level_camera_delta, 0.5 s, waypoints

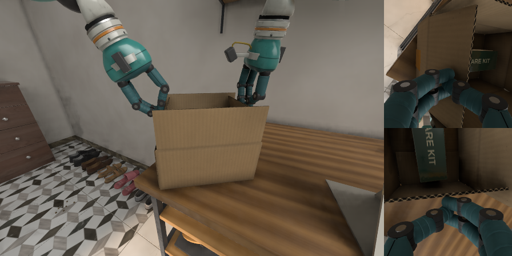R 150 84 357, -3 97 24, -13 -24 96, 0, tips 0 -1 142, 12 0 145, -12 1 144. L -79 89 311, 42 89 19, 89 -45 12, 0, tips 0 1 142, 12 0 145, -12 -1 145. Base. Head 8 24. Camera 268, 0 41 91, 100 0 0

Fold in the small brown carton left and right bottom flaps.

R477506497500500501500t500520487i500483490m500484491 L519508503500500504500t500497499i500506498m500506498 B500500500
